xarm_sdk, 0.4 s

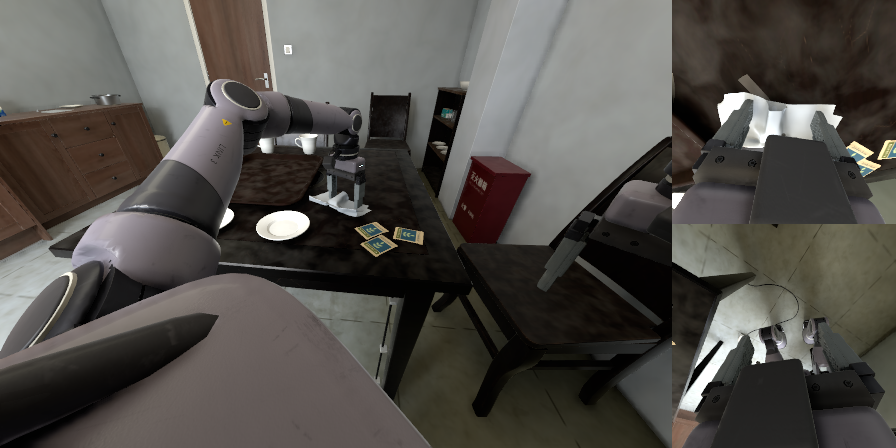R 435 12 876, 0 0 -100, 0 -100 0, 94. L 507 528 774, 0 -1 -100, 21 -98 1, 84. Camera 113 70 1081, 52 66 -55, 79 -62 0
right.set_servo_cartesian([435.2, 12.3, 875.8, -180.0, -0.1, -0.1])
right.set_gripper_position(850)
left.set_servo_cartesian([506.9, 528.4, 773.7, 179.6, -0.1, 12.0])
left.set_gripper_position(759)

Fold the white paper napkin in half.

right.set_servo_cartesian([435.3, 12.4, 875.8, -180.0, -0.1, -0.1])
left.set_servo_cartesian([507.5, 527.8, 780.7, 179.5, 0.0, 11.9])
